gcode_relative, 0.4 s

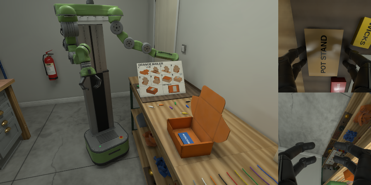R 478 -201 1060, 26 0 -97, 0 100 0, 39, tips 19 -28 131, 18 28 131, -18 28 131, -18 -28 130. L 333 693 883, 0 0 -100, 94 -34 0, 98, tips 18 57 147, 18 -57 146, -18 -57 147, -18 57 147. Base. Camera 1441 -440 1464, -77 49 -42, 54 84 -2

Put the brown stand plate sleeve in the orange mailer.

T1 G91 G1 X0.0 Y0.0 Z0.0 A0.0 B0.0 C0.0 S39.7
T2 G91 G1 X0.1 Y0.3 Z-2.0 A0.0 B0.0 C0.0 S86.1
T2 M100 (thumb) 0.0 -5.7 0.1
T2 M100 (index) 0.0 6.1 0.0
T2 M100 (middle) 0.0 4.9 -0.1
T2 M100 (ring) 0.0 -4.9 -0.1
